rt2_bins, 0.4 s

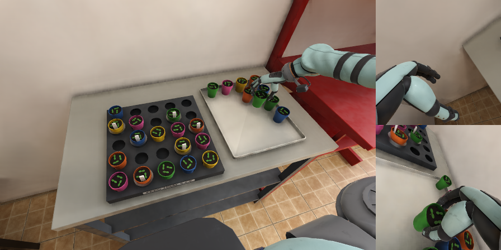R 499 -460 96, 0 0 -100, 74 68 0, 43, tips 13 12 104, 18 68 105, 3 68 105. L 428 348 263, 0 0 -100, -97 -26 0, 68, tips 13 1 105, 18 -80 106, 3 -80 106. Base. Head -18 48. Camera 105 -25 556, 58 -20 -79, -31 -95 2

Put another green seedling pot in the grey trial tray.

0 127 163 170 128 128 128 165 128 128 128 128 128 128 128 128 128 128 128 128 128 128 128 37 128 128 128 128 128 128 128 128 128 128 128 128 128 128
